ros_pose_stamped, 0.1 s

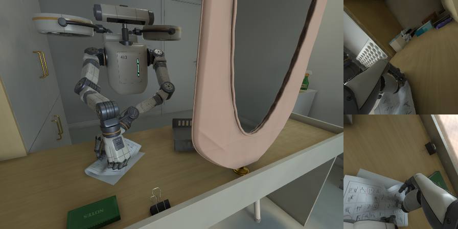R 533 -179 36, -47 -22 -85, 78 35 -52, 10, tips 15 29 124, 15 65 125, 6 43 74, -10 41 66, -21 39 60. L 455 -230 29, 23 -36 -90, -49 76 -43, 0, tips 16 -45 123, 25 -50 125, 6 -48 125, -10 -43 56, -22 -42 51. Camera 1089 -229 438, -83 43 -36, 45 89 2
right_pose: {position: {x: 0.5328, y: -0.1793, z: 0.0357}, orientation: {x: -0.520, y: -0.810, z: 0.228, w: 0.145}}
right_gripper: {position: 0.0099}
right_thumb: {thumb_x: 0.0152, thumb_y: 0.0291, thumb_z: 0.1244}
right_index: {index_x: 0.0154, index_y: 0.0647, index_z: 0.1250}
right_middle: {middle_x: 0.0063, middle_y: 0.0433, middle_z: 0.0743}
right_ring: {ring_x: -0.0099, ring_y: 0.0406, ring_z: 0.0661}
right_little: {little_x: -0.0210, little_y: 0.0395, little_z: 0.0596}
left_pose: {position: {x: 0.4552, y: -0.2301, z: 0.0290}, orientation: {x: -0.276, y: 0.936, z: -0.211, w: 0.060}}
left_gripper: {position: 0.0000}
left_thumb: {thumb_x: 0.0158, thumb_y: -0.0448, thumb_z: 0.1226}
left_index: {index_x: 0.0245, index_y: -0.0498, index_z: 0.1254}
left_middle: {middle_x: 0.0063, middle_y: -0.0485, middle_z: 0.1251}
left_ring: {ring_x: -0.0099, ring_y: -0.0428, ring_z: 0.0560}
left_little: {little_x: -0.0222, little_y: -0.0419, little_z: 0.0510}

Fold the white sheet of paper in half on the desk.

right_pose: {position: {x: 0.5421, y: -0.1871, z: 0.0315}, orientation: {x: -0.522, y: -0.813, z: 0.216, w: 0.138}}
right_gripper: {position: 0.0098}
right_thumb: {thumb_x: 0.0152, thumb_y: 0.0283, thumb_z: 0.1242}
right_index: {index_x: 0.0152, index_y: 0.0645, index_z: 0.1250}
right_middle: {middle_x: 0.0061, middle_y: 0.0432, middle_z: 0.0738}
right_ring: {ring_x: -0.0100, ring_y: 0.0406, ring_z: 0.0656}
right_little: {little_x: -0.0212, little_y: 0.0395, little_z: 0.0593}
left_pose: {position: {x: 0.4552, y: -0.2300, z: 0.0289}, orientation: {x: -0.276, y: 0.936, z: -0.211, w: 0.060}}
left_gripper: {position: 0.0002}
left_thumb: {thumb_x: 0.0157, thumb_y: -0.0507, thumb_z: 0.1196}
left_index: {index_x: 0.0225, index_y: -0.0438, index_z: 0.1234}
left_middle: {middle_x: 0.0053, middle_y: -0.0445, middle_z: 0.1231}
left_ring: {ring_x: -0.0100, ring_y: -0.0429, ring_z: 0.0557}
left_little: {little_x: -0.0217, little_y: -0.0412, little_z: 0.0511}
